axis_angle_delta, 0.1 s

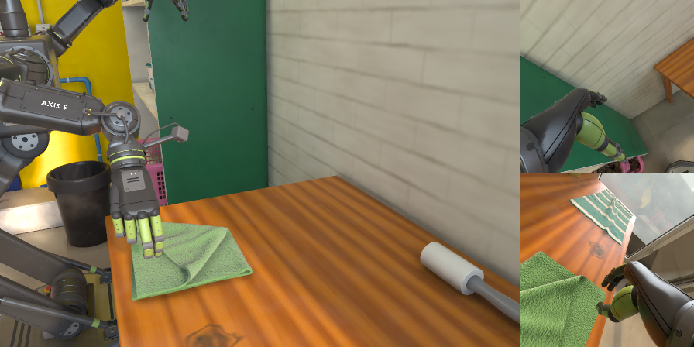R 244 -696 89, 0 4 -100, 1 -100 -4, 29, tips 15 25 124, 24 69 126, 6 69 125, -10 40 66, -21 39 60. L 424 -41 461, 0 0 -100, -100 0 0, 96, tips 15 12 123, 21 -106 124, 4 -106 125, -13 -107 122, -28 -104 102. Camera 192 -1369 469, 34 87 -36, 93 -37 -2

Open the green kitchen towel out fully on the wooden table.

right position: 0.1 -1.4 -0.1; rotation: -0.95 -0.31 -0.01 1.6; thumb: 0.0 0.0 0.0; index: 0.0 0.0 0.0; middle: 0.0 0.0 0.0; ring: 0.0 0.0 -0.1; little: 0.0 0.0 0.0
left position: 0.0 0.0 0.0
